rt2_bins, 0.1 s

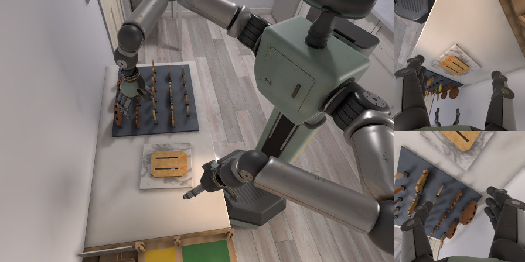R 559 -314 226, 0 0 -100, 98 19 0, 106, tips 0 -63 146, 23 60 147, 0 60 147, -23 60 147. L 503 84 184, 10 -41 -91, 97 24 0, 126, tips 0 76 145, 23 -74 147, 0 -74 147, -23 -74 147. Base. Camera 725 344 954, -34 -48 -81, -84 53 4

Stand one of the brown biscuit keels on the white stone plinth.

0 127 124 126 128 129 121 72 128 128 128 128 125 128 128 125 128 128 125 128 128 128 128 128 128 128 0 128 128 128 128 128 128 128 128 128 128 128 128 128 128 128
